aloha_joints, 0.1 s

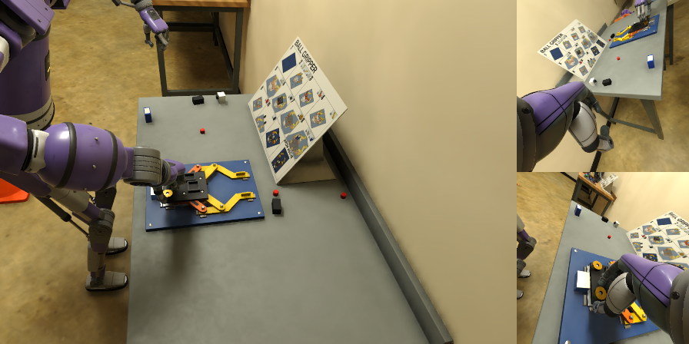R joints 56 93 -68 107 124 -39 -74, 343 -362 894, 0 0 -100, 46 89 0, 30, tips 15 24 124, 24 69 125, 6 69 125, -10 40 66. L joints 111 102 -111 129 94 -41 -26, 326 311 957, -1 0 -100, -70 72 1, 17, tips 17 -25 107, 17 -69 108, 6 -44 74, -10 -40 66. Torso joints 476. Base. Camera 384 -973 1575, 22 68 -70, 97 -21 10
[1.940, 1.783, -1.929, 2.249, 1.635, -0.711, -0.457, 0.17, 0.017, -0.025, 0.107, 0.017, -0.069, 0.108, 0.006, -0.044, 0.074, -0.010, -0.040, 0.066, 0.982, 1.615, -1.182, 1.867, 2.169, -0.686, -1.296, 0.31, 0.015, 0.024, 0.124, 0.024, 0.069, 0.125, 0.006, 0.069, 0.125, -0.010, 0.040, 0.066, 0.476, 0.000, 0.000, 0.000]

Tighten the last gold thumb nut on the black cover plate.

[1.941, 1.783, -1.929, 2.249, 1.635, -0.711, -0.458, 0.17, 0.018, -0.024, 0.106, 0.017, -0.069, 0.108, 0.006, -0.044, 0.075, -0.010, -0.041, 0.065, 1.033, 1.478, -1.115, 1.708, 2.145, -1.074, -1.623, 0.31, 0.015, 0.024, 0.124, 0.024, 0.069, 0.125, 0.006, 0.069, 0.125, -0.010, 0.040, 0.066, 0.476, 0.000, 0.000, 0.000]
